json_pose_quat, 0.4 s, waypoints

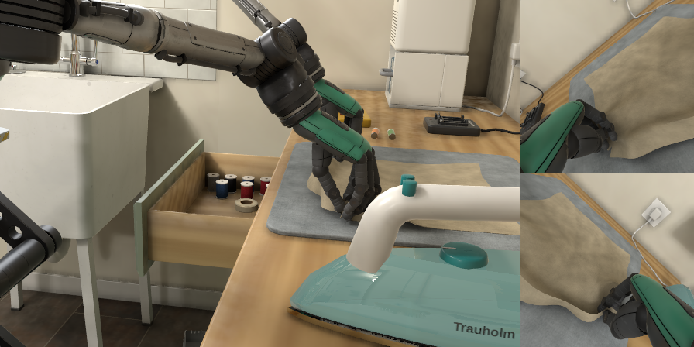R 614 19 196, 1 0 -100, 100 8 1, 0, tips 12 49 120, 23 54 126, 4 62 123, -13 57 122, -28 56 109. L 608 280 193, 1 0 -100, -100 -9 -1, 0, tips 15 -65 116, 24 -50 123, 4 -45 122, -12 -49 122, -28 -51 109. Camera 607 -719 471, -13 94 -31, 99 15 3
{"right": {"position": [0.614, 0.019, 0.196], "rotation": [0.006, 0.676, 0.736, 0.004], "gripper": 0.000, "thumb": [0.012, 0.049, 0.120], "index": [0.023, 0.054, 0.126], "middle": [0.004, 0.062, 0.123], "ring": [-0.013, 0.057, 0.122], "little": [-0.028, 0.056, 0.109]}, "left": {"position": [0.608, 0.280, 0.193], "rotation": [0.004, -0.737, 0.676, -0.002], "gripper": 0.000, "thumb": [0.015, -0.065, 0.116], "index": [0.024, -0.050, 0.123], "middle": [0.004, -0.045, 0.122], "ring": [-0.012, -0.049, 0.122], "little": [-0.028, -0.051, 0.109]}}

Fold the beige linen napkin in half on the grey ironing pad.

{"right": {"position": [0.610, 0.019, 0.212], "rotation": [0.004, 0.681, 0.733, 0.001], "thumb": [0.020, 0.078, 0.103], "index": [0.019, 0.028, 0.114], "middle": [0.004, 0.057, 0.122], "ring": [-0.012, 0.054, 0.121], "little": [-0.028, 0.055, 0.109]}, "left": {"position": [0.604, 0.279, 0.213], "rotation": [0.000, -0.737, 0.676, -0.002], "thumb": [0.019, -0.079, 0.106], "index": [0.020, -0.041, 0.118], "middle": [0.005, -0.040, 0.119], "ring": [-0.012, -0.050, 0.122]}}
